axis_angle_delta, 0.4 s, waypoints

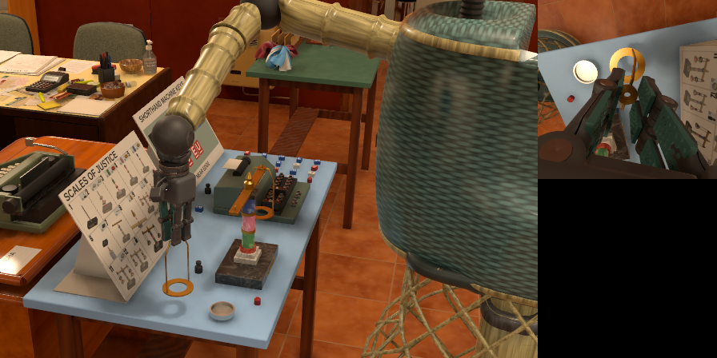R 589 199 208, 0 0 -100, 96 -30 0, 18. Base. Camera -141 1404 997, 35 -83 -42, -92 -40 3

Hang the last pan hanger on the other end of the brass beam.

position: -4.1 -1.7 3.2; rotation: 0.01 0.01 -1.00 25.6; gripper: 0.9
base: 0.0 0.0 0.0
